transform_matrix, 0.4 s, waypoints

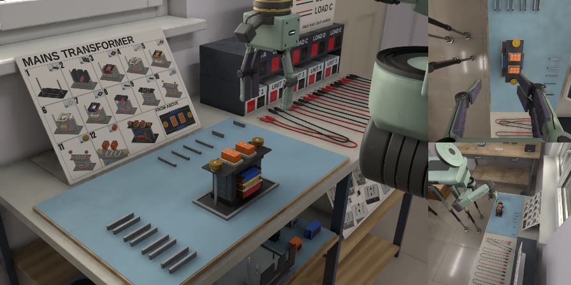R 512 -163 237, 0 0 -100, 99 -14 0, 70. Base. Camera 171 516 512, 50 -74 -44, -83 -56 0
matrix: 0.142 0.990 -0.005 0.512 0.990 -0.142 -0.002 -0.163 -0.002 -0.004 -1.000 0.237; gripper: 0.070
base: 0.000 0.000 0.000

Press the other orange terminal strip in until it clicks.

done
